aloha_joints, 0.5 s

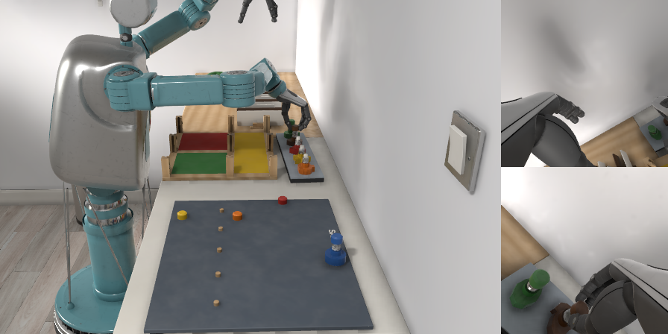R joints 107 23 -95 89 54 -78 81, 647 -95 84, 4 -1 -100, 99 -17 4, 16, tips 15 31 124, 21 62 125, 4 63 125. L joints 127 12 -55 73 65 -115 51, 561 81 413, 0 0 -100, -100 0 0, 96, tips 15 12 123, 21 -106 124, 4 -106 125. Torso joints 185. Base. Camera 103 -1614 652, 23 88 -41, 97 -25 0
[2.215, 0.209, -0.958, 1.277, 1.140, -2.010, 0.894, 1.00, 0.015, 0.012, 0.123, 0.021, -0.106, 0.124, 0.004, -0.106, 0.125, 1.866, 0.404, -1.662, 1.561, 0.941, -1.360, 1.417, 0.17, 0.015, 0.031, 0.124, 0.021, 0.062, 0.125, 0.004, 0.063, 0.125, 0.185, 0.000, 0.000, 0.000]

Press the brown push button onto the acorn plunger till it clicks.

[2.204, 0.213, -0.960, 1.287, 1.139, -2.007, 0.898, 1.00, 0.015, 0.012, 0.123, 0.021, -0.106, 0.124, 0.004, -0.106, 0.125, 1.861, 0.411, -1.672, 1.556, 0.953, -1.319, 1.375, 0.02, 0.016, 0.039, 0.122, 0.020, 0.058, 0.124, 0.004, 0.061, 0.124, 0.188, 0.000, 0.000, 0.000]
